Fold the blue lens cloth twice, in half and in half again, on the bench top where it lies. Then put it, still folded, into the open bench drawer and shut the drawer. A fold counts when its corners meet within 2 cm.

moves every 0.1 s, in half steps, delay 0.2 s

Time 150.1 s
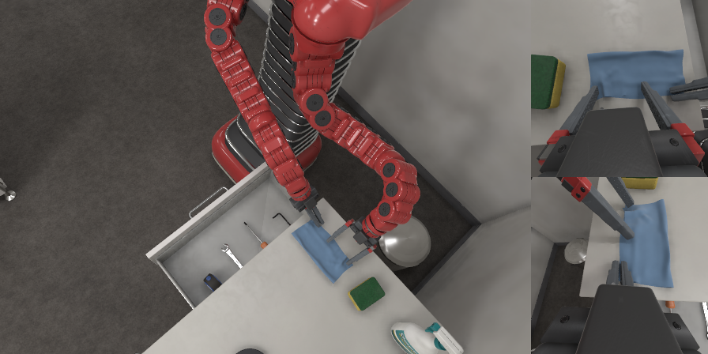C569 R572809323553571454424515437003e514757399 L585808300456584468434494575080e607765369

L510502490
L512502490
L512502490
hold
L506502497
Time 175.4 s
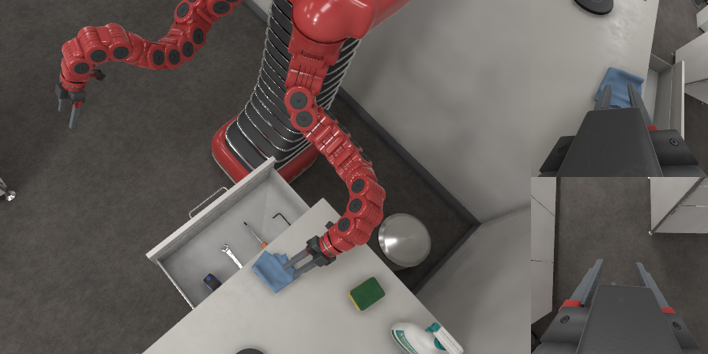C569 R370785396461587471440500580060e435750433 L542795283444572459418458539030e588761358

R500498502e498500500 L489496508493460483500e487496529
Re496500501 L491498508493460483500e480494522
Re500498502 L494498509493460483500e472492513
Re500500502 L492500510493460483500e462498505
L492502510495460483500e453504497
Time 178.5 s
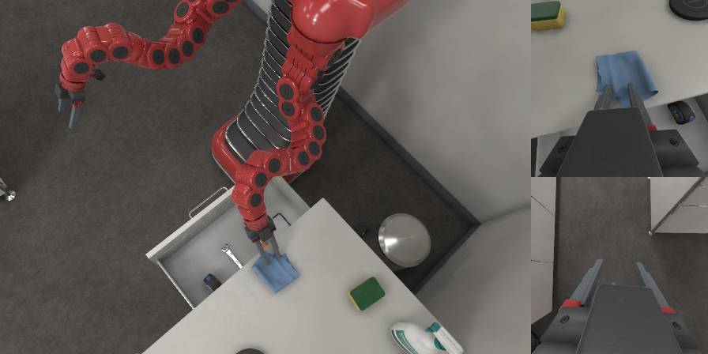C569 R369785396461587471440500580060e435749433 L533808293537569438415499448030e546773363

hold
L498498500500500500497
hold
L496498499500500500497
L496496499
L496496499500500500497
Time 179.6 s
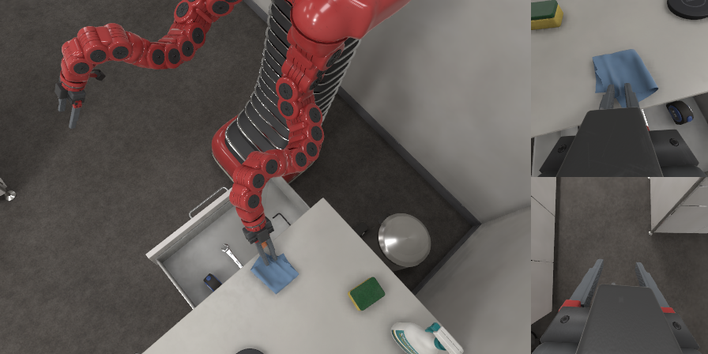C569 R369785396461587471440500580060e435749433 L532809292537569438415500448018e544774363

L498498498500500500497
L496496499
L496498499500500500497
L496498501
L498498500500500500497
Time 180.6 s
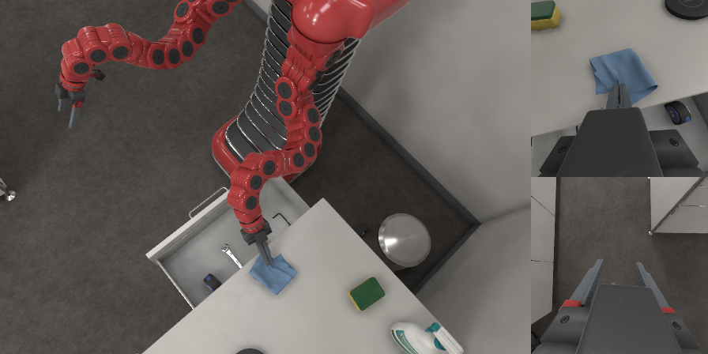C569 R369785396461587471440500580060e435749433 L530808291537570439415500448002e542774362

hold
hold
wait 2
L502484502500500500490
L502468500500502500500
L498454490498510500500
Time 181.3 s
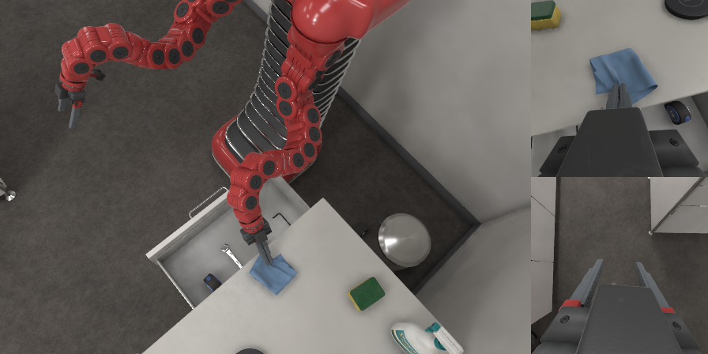C569 R369785396461587471440500580060e435749433 L530809291537570439415500448002e542774362

L494450481498520498500
L492448469498530498500
L489450463498534498500e524488489
L492462471498528500500
L495478485
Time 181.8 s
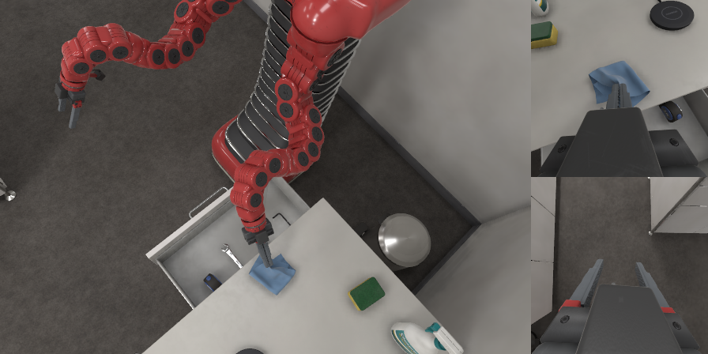C569 R369785396461587471440500580060e435749433 L529799287530569434409500458002e544769360

L497490496
hold
hold
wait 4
L497478496498514500500
L492460491498530500500
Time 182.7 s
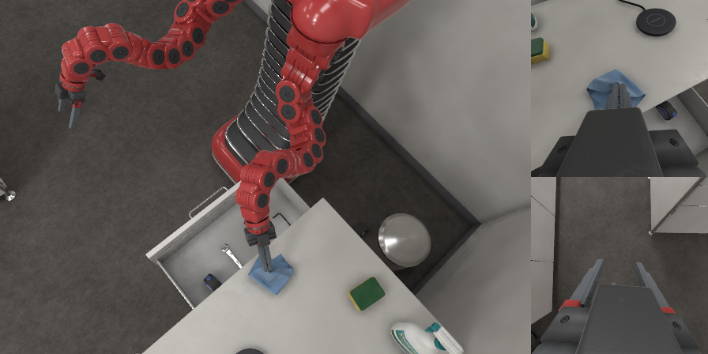C569 R369785396461587471440500580060e435749433 L528796284524569431405500467002e547768359

L488444488498542500500
L487444486500544500500
L485442486498544500500e553466488
L485442486498546500500e556458485
L486440488498546500500e554458486
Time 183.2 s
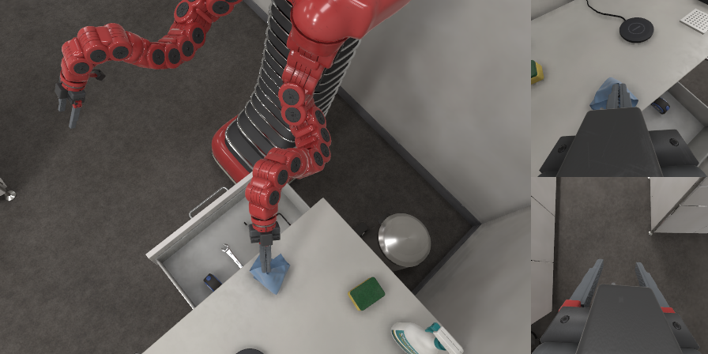C569 R369785396461587471440500580060e435749433 L526787282508568427401500489002e554765358

L486442490498546500500e548466487
L484444493498546500500
L482442493498546502500
L479442496498544502500
L481444497498544500500
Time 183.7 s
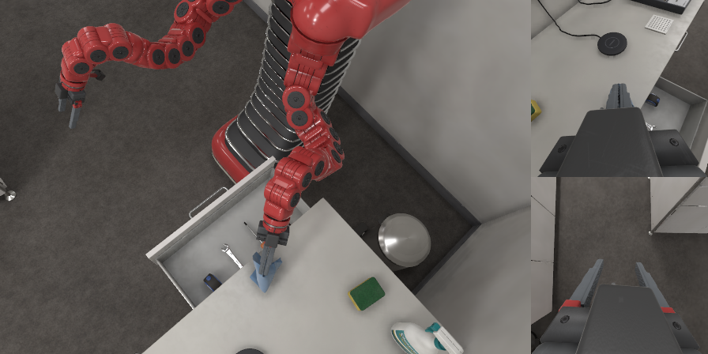C569 R370785396461587471440500580060e435749433 L522776279484567428403500522002e565757355

L477440498496544501500
L478440500496544503500
L472438503496544503500
L472438505496544503500
L471442508498544502500
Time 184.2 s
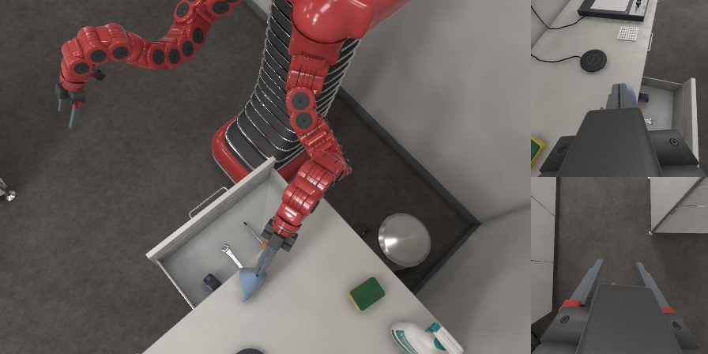C569 R370785396461587471440500580060e435749433 L517764278460566437415500553002e570752349

L470442512496544501500
L468448516498544500500
L469454520496542501500
L462458527498544502500
L458464534498544502500
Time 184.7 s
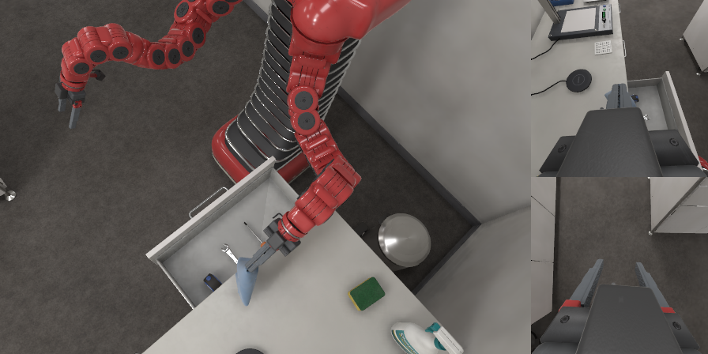C569 R370785396461587471440500580060e435749433 L511752280441565452437500578002e570744342

L450470546498544500500
L447480555500544500500
L445490563500544500500
L447494565500542500500e472484493
L462496548500530500500e480488500
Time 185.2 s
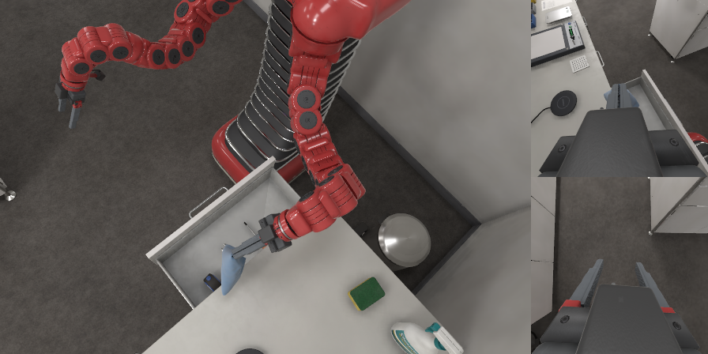C569 R369785396461587471440500580060e435749433 L501746288428564473465500594002e567739336

hold
hold
L501496504
hold
R500498502
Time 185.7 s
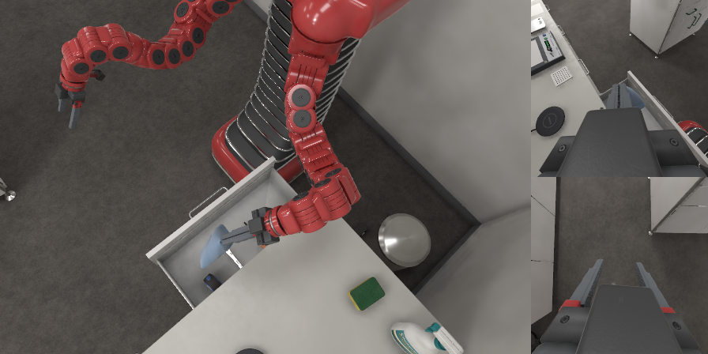C569 R370785395461587471440500580060e435749433 L495746295425564485481500598002e563737335

hold
hold
hold
hold
R501498504
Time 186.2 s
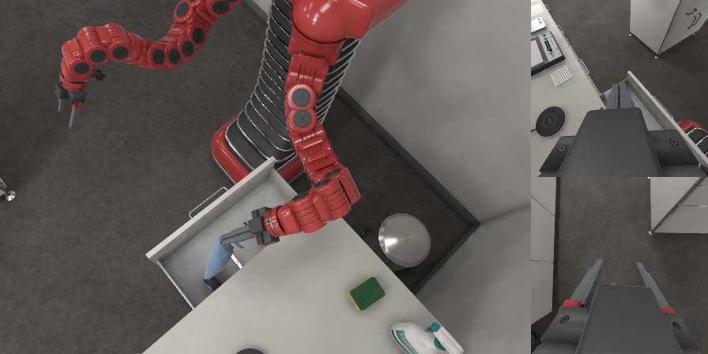C569 R369785396461587471440500580060e435749433 L495746295425564485481500598002e563737335

hold
hold
hold
hold
R500498502
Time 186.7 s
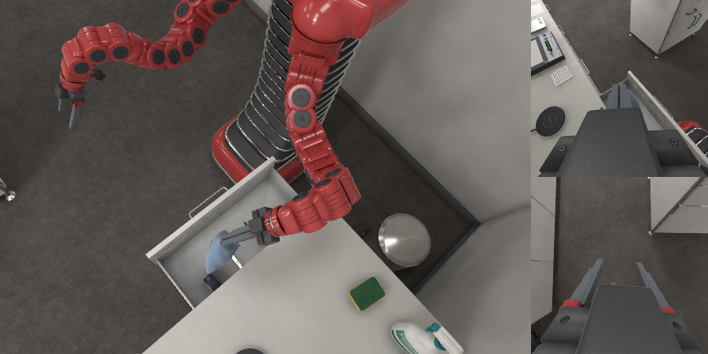C569 R370785396461587471440500580060e435749433 L495746295425564485480500598002e564737335

hold
hold
hold
hold
hold
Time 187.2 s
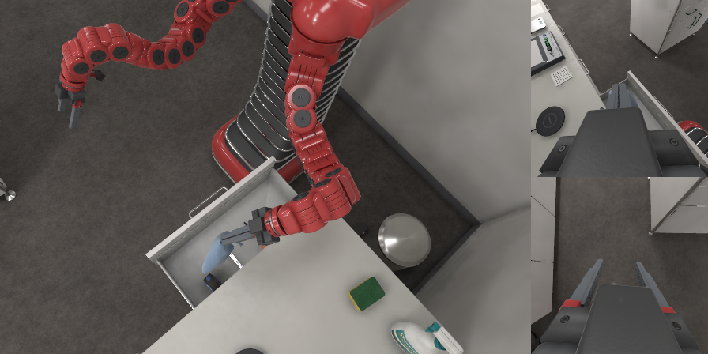C569 R369785396461587471440500580060e435749433 L495746295425564485480500598002e564737335

hold
hold
hold
hold
hold
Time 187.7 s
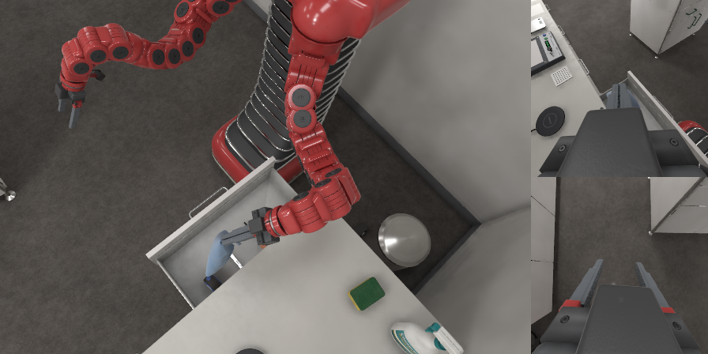C569 R369785396461587471440500580060e435749433 L495746295425564485480500598002e564737335

hold
hold
hold
hold
hold
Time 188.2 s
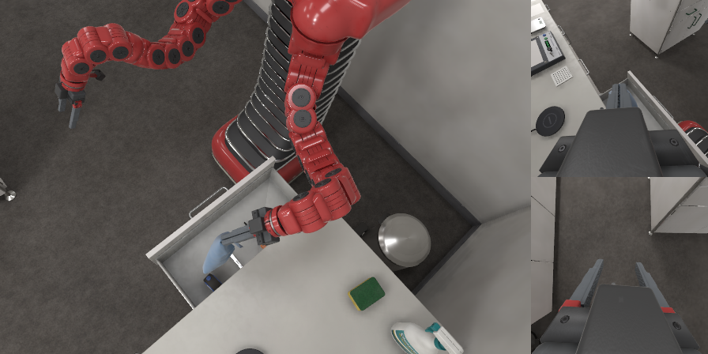C569 R369785396461587471440500580060e435749433 L495746295425564485480500598002e564737335

hold
hold
hold
hold
hold
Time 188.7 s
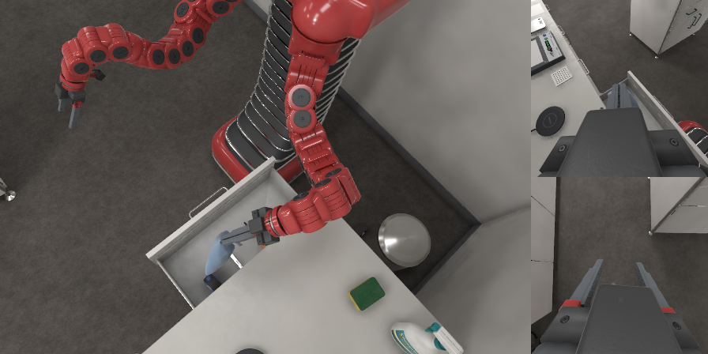C569 R369785396461587471440500580060e435749433 L495746295425564485480500598002e564737335

hold
hold
hold
hold
hold
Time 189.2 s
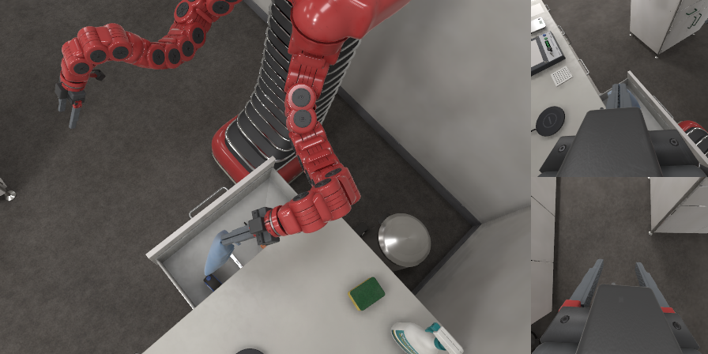C569 R369785396461587471440500580060e435749433 L495746295425564485481500598002e564737335

hold
hold
hold
hold
hold
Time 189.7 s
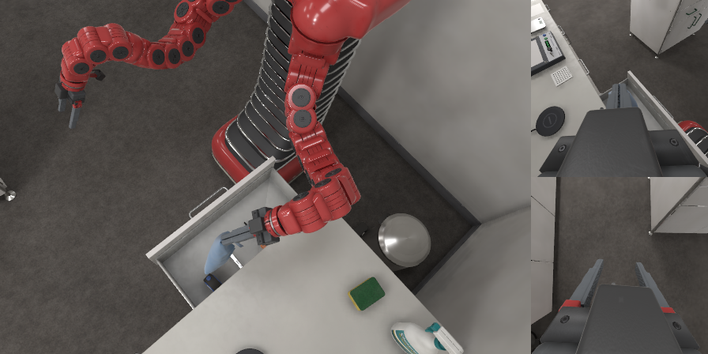C569 R369785396461587471440500580060e435749433 L495746295425564485480500598002e564737335

L511516514500486500500
L523536526500470498500e540538551
L532554539502458498500e561550576
L535560544502458498500
L535560544502460500500
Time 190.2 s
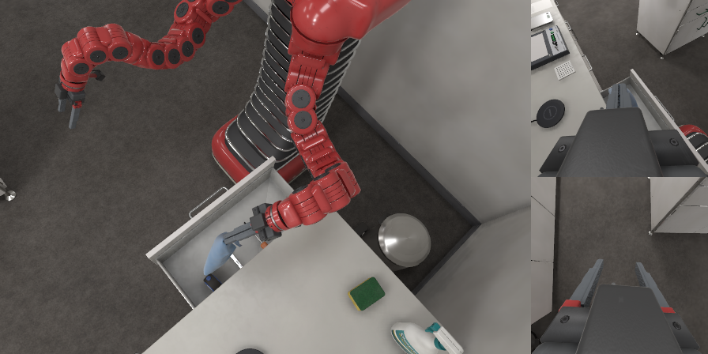C569 R369786395461587471440500580060e435749433 L498750297427564476470501595002e566740338

L536562542502462500500
R500498502 L538562542502470502500
L538564542504480499500
L542562541502486500500
L542562537502488500500
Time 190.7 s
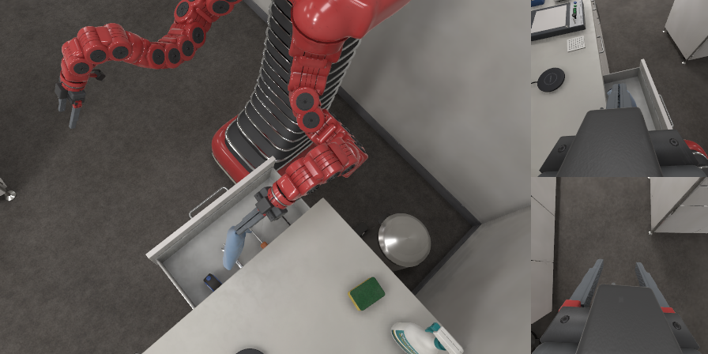C569 R369785396461588471440500580060e435749433 L505763306438565457444501583002e580747355

L547562534502488500500
Re498500502 L550560529502488500500e532546553
L555556522502490500500e531550547
L561550511502492500500
L566542496504496499500
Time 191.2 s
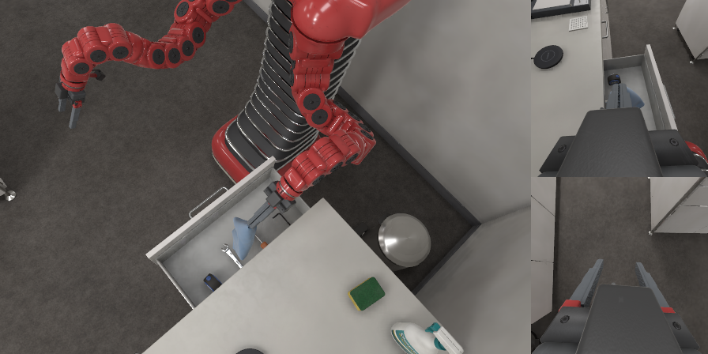C569 R370785396461588471440500580060e435749433 L515778313443566452436501577002e591757370

L568534485504498497500
L569526477
L569524475501498496500
L570522473
L570522473501498496500
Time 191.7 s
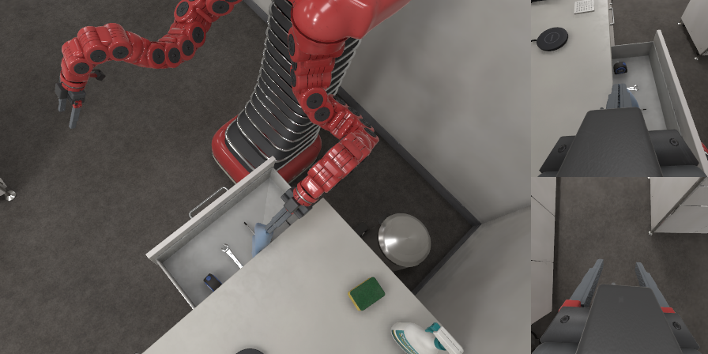C569 R370785396461587471440500580060e435749433 L528786311444568453435500576002e596763375

L570522475501498496500
L571524476501496496500
L571522478502494498500
L571522478502494498500
L571522476502494498500
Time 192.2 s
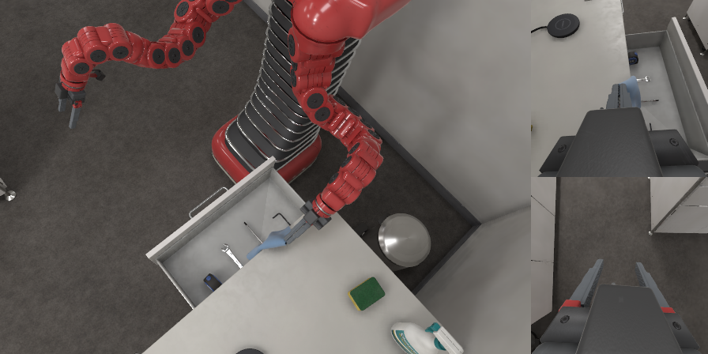C569 R370785396461587471440500580060e435749433 L543791304446569453434500575002e600767376

L571522476501494496500
L571522476501492496500
L571520478
L571520478500494498500
L571518478502494498500
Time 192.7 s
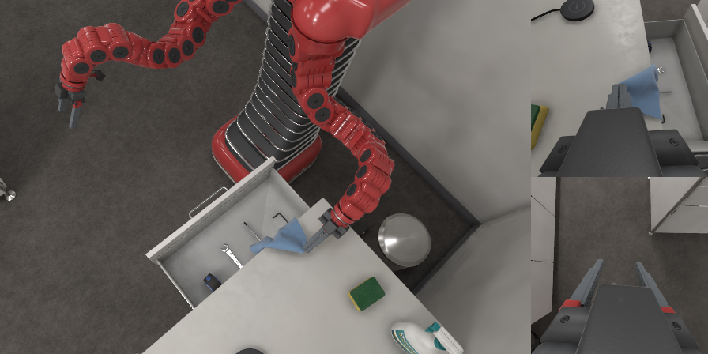C569 R370785396461587471440500580060e435749433 L558797299448571452431499573002e603769376

L565518480
L562516482501498496500
L556516483
L556514483500502498500
L556512481500502498500
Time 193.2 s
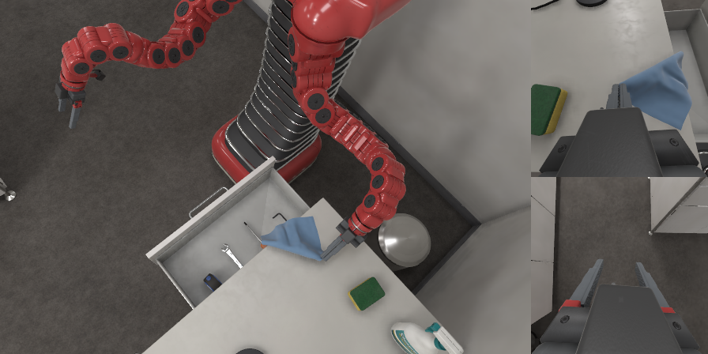C569 R370785396461587471440500580060e435749433 L572801294450572452430499571002e606770374

L556510481502502498500
L556512481501502496500
L552512484
L535506489
L518502497
